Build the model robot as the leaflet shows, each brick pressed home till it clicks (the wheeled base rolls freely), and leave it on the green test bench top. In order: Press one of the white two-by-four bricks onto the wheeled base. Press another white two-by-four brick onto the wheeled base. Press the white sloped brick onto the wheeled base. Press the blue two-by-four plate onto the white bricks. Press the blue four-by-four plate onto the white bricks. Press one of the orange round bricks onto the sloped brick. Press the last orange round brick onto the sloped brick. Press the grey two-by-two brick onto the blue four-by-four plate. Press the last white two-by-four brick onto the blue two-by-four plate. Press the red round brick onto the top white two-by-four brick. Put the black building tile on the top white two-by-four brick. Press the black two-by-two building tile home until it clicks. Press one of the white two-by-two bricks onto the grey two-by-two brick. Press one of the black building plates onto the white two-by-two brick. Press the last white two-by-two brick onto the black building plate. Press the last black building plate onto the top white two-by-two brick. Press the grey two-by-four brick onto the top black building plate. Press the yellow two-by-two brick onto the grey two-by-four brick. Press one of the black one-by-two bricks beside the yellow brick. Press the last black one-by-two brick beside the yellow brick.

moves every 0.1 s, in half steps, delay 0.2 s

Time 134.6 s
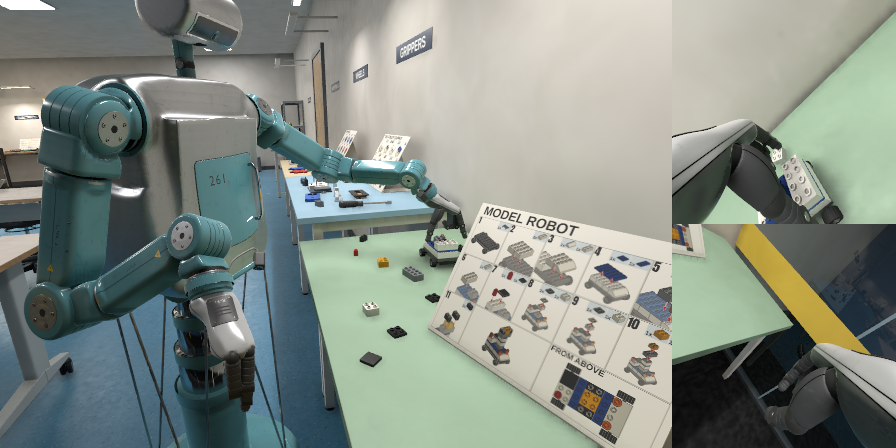C515 R464587362500600500544500410014t515526624i515568625m507544574e387568395 L581588528500600499401500486071t515512623i515395624m506457574e492535561

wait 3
L501500496t500498501i500501500
L499500480t500489502i500506502
L496502458t500483501i500510501
L490506435500494500500i500511500
L484508420500488500500t500490499i500509499
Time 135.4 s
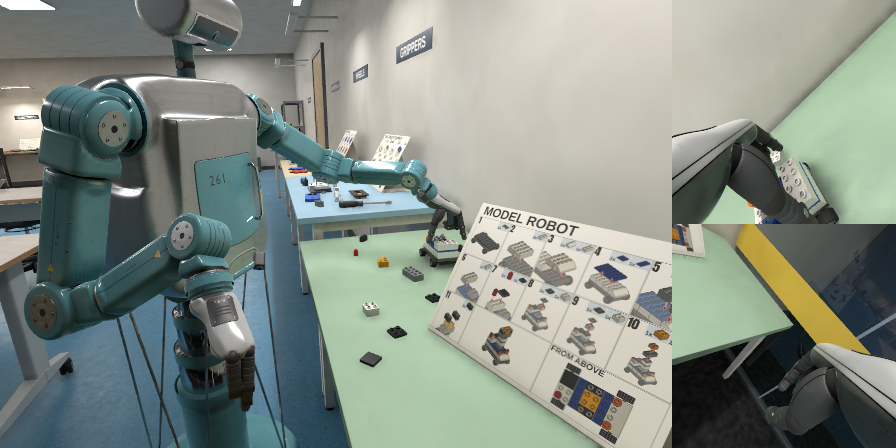C515 R464587362500600500544500410014t515526624i515568625m507544574e387568395 L581589524500600499401500486058t515502625i515402626m506457574e493536559

L469508419500482500500t500490500i500509500
L456508431500478500500t500487500i500512500
L440508457500478500500t500486500i500512500
L427508488500478500500t500490500i500511500e474516513
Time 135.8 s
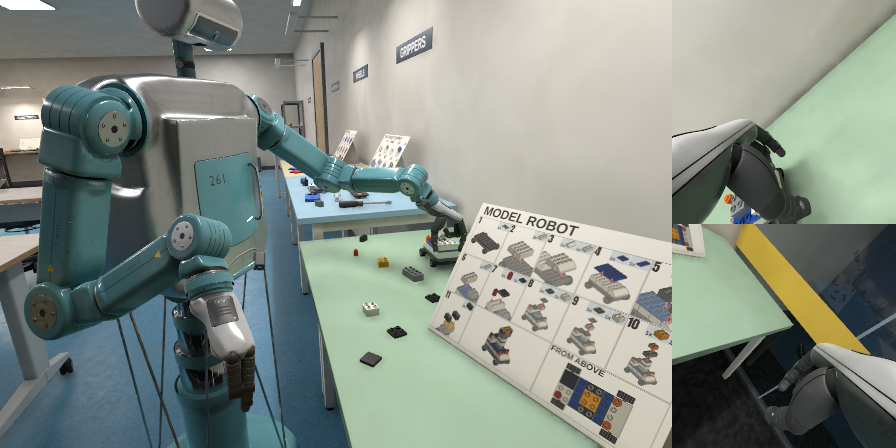C515 R464587362500600500544500410014t515526624i515568625m507544574e387568395 L574590508500600499403500474036t515488624i515416626m506457574e494542550

L417508521500476500500t500498500i500504500e464510536
L412506543500474502500t501486497i501517497m500500498e456508548
L414506559500472502500t500499500i499504500m500499500e452502555
L418504566502472501500t501493499i501509498m500500499e451494558
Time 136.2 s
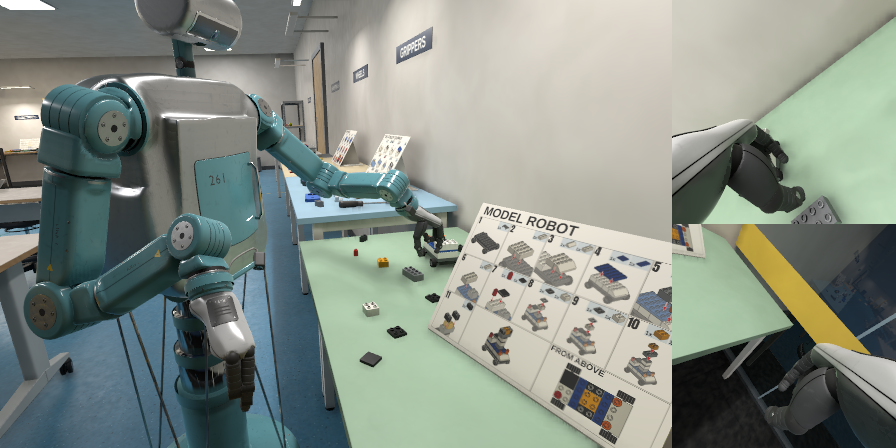C515 R464587362500600500544500410014t515526624i515568625m507544574e386567395 L555592511500600499411500455014t515474623i516433624m506457573e486545556

L419504570502472501500t500505501i500495501m500500501e451486558
L419506572500472502500i500496501e451480558
L424508575500472502500i499495501e451474558
L427508578500472502500e453466557
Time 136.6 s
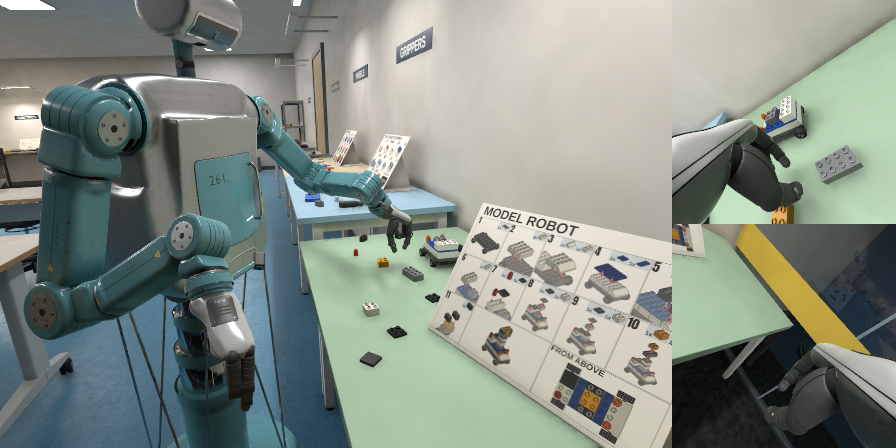C515 R464587362500600500544500410014t515526624i515568625m507544574e387567395 L539592524501600499421500439017t515476624i516431625m506457574e475543569

L430510582500472502500e454458555
L437512584500472502500e458448554
L443514586502476501500
L451516584502482501500
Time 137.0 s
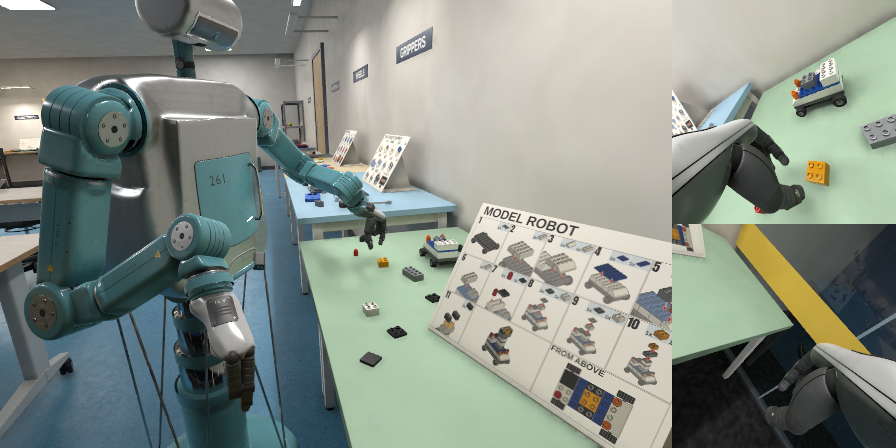C515 R464587362500600500544500410014t515526624i515568625m507544574e387568395 L524595541500600499435500424020t515477624i515429625m506456574e465533581

L459516574500490500500
L468516560500496500500
L477518539
L485518524
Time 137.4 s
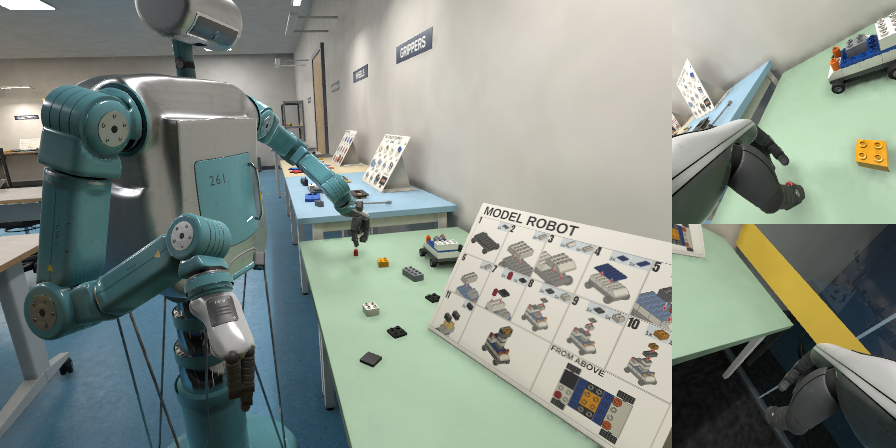C515 R464587362500600500544500410014t515526624i515568625m507544574e387568395 L515598557501600500442500418020t515477624i515429625m506456574e460518590

L495512512
L499504504
hold
hold
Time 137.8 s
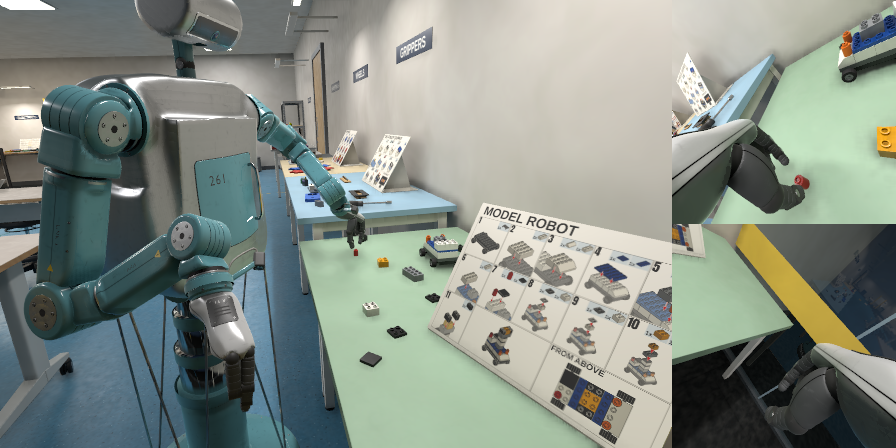C515 R464587362500600500544500410014t515526624i515568625m507544574e387568395 L513601561500600500442500418020t515477624i515429625m506456574e460516590

L498512499t500498500i500503500
L496526499t500495500i500505500
L498530500
L500524502t500496500i500505500
L500514500t500497500i500505500
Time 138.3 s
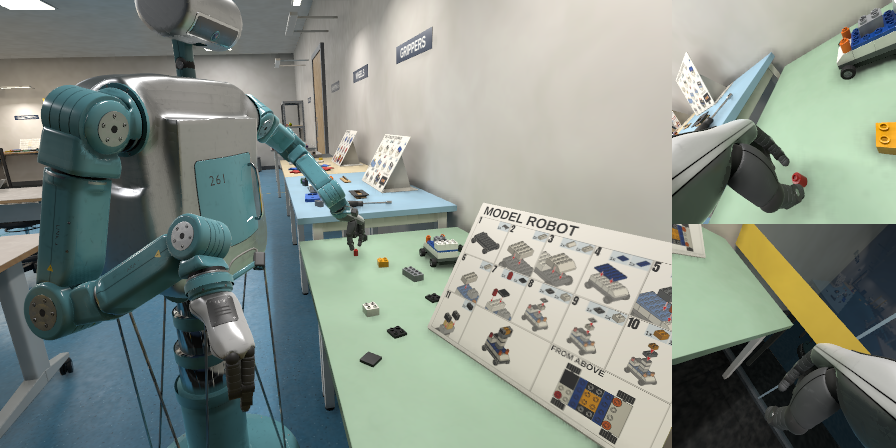C515 R464587362500600500544500410014t515526624i515568625m507544574e387568395 L512604561500600500442500418015t515474624i515432625m506456574e458521589

Lt500497500i500505500
Lt499497500i500505500
Lt499497500i500505500
Lt500496500i501505500
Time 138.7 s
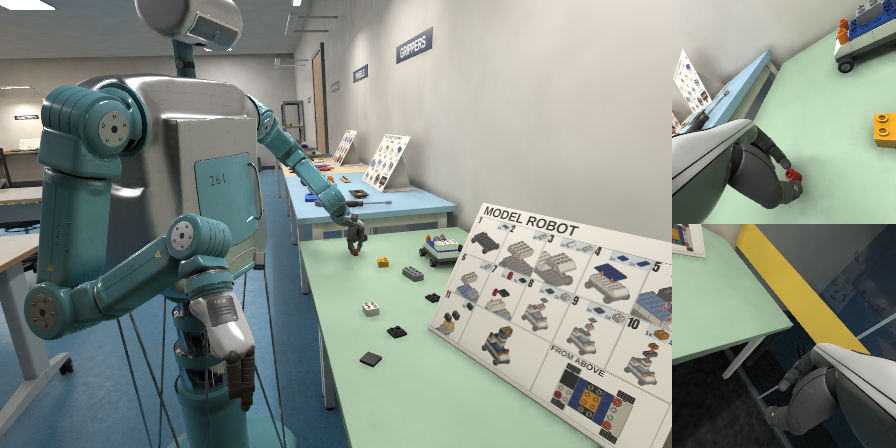C515 R464587362500600500544500410014t515526624i515568625m507544574e387568395 L512607561500600500442500418009t516471624i516438626m506456574e457522589

Lt500496500i501506500
L500498500t501495499i501506498
L503488497500504500500t501489496i502512495m500500497e514480505
L511476493500508500500t502483494i503516493e520470507
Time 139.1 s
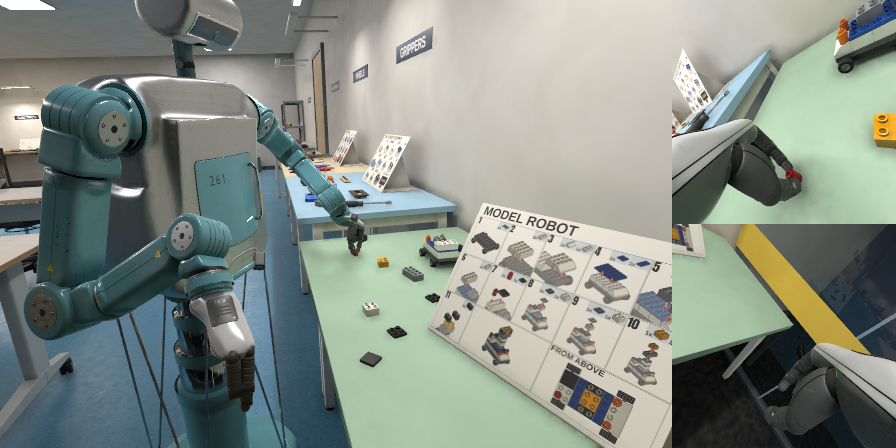C515 R464587362500600500544500410014t515526624i515568625m507544574e387568395 L512606561500600500442500418005t515469625i516442626m506456574e457522589

L528470487500516500500m500500497
L547472476500524500500t502483495i502516494m500500497
L566474467500530500500m500500497
L575474463500536500500m500500497
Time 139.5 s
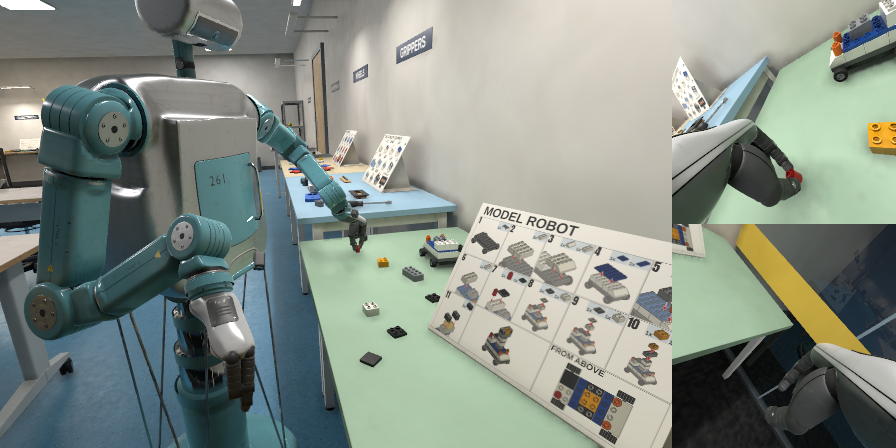C515 R464587362500600500544500410014t515526624i515568625m507544574e387568395 L517602558500600500435500424003t515468624i517443625m506456571e461518589

L579470462500538498500
L579468462500538498500m500500497
L579466463500536498500
L578464466500536498500
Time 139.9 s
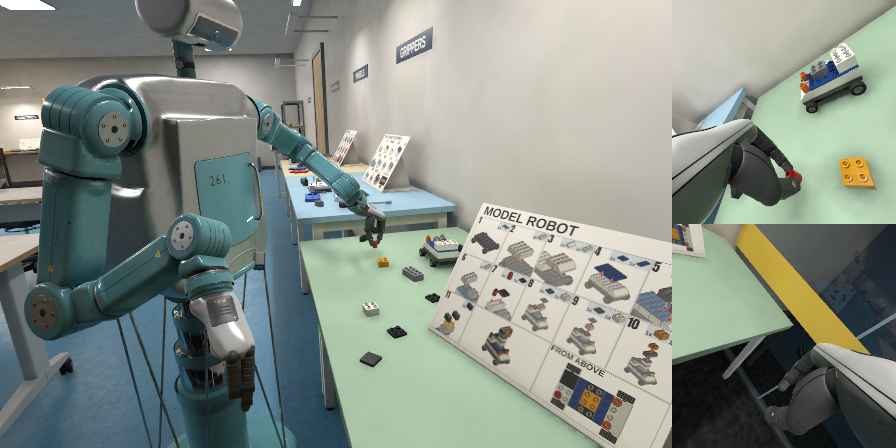C515 R464587362500600500544500410014t515526624i515568625m507544574e387568395 L533596551501600500418500443003t515467624i516443625m506456568e467521587

L578462466502538500500m500500497
L579462468502538500500
L579466468500538498500
L580470467500538498500
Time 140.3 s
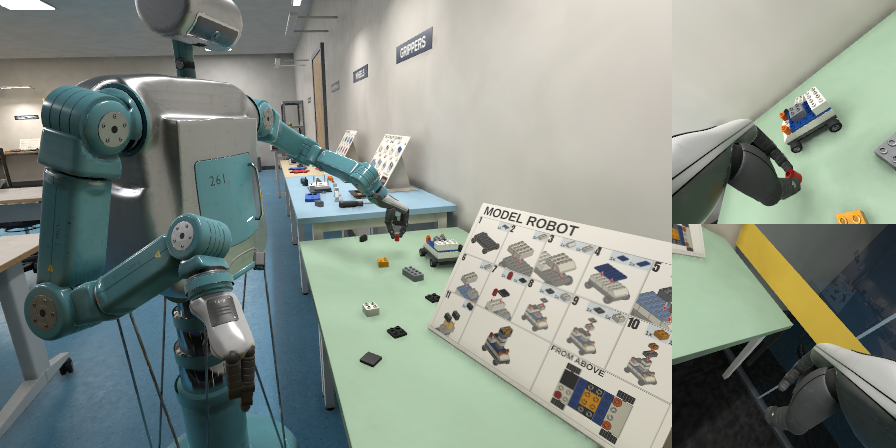C515 R464587362500600500544500410014t515526624i515568625m507544574e387568395 L550588543501600501405501468003t515467624i516443625m506456564e473524583

L582476465500538498500
L584484464500538498500
L584492464501536498500
L580498465501536498500
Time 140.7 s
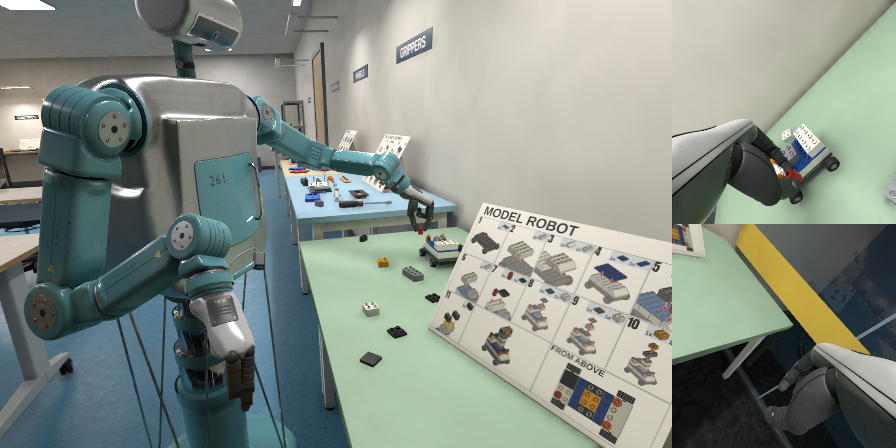C515 R464587362500600500544500410014t515526624i515568625m507544574e387568395 L568582536501600500400501496003t515467624i516443625m506456563e483529574

L569506470501532498500
L554510478501524498500
L532516488500516500500
L513520495500508500500
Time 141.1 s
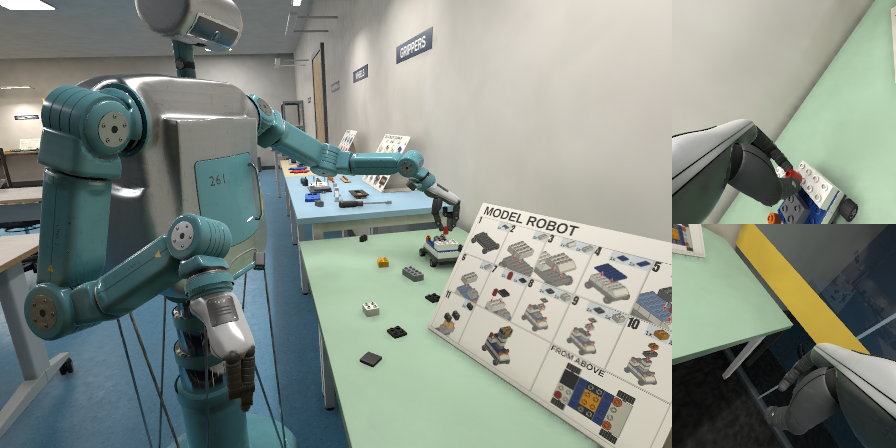C515 R464587362500600500544500410014t515526624i515568625m507544574e387568395 L584582529502600500402502521003t515467624i516443625m506456563e494531563

L504514499
L500506500
L500502500500500498500
hold
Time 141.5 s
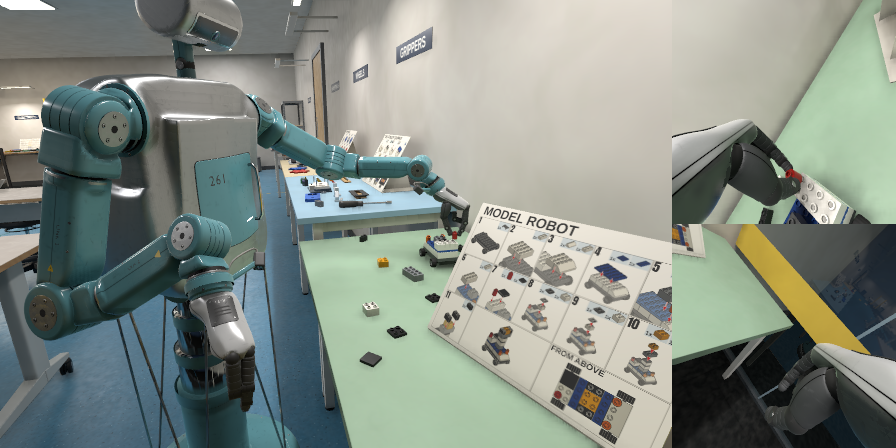C515 R464587362500600500544500410014t515526624i515568625m507544574e387568395 L587585528502600500403502526003t515467624i516443625m506456563e495532560

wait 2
L500500498
hold
L500502498
L500506498
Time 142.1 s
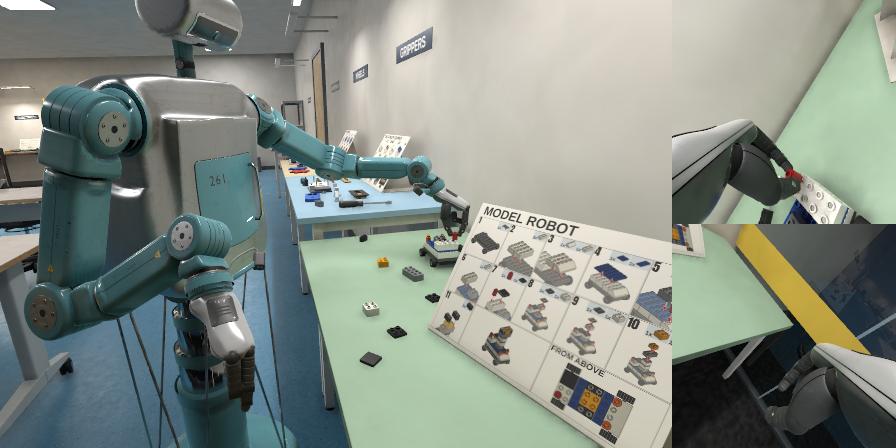C515 R464587362500600500544500410014t515526624i515568625m507544574e387568395 L587585527503600500404503526003t515467624i516443625m506456563e495532560

L500510500
L500510500
L500508500
L500508500
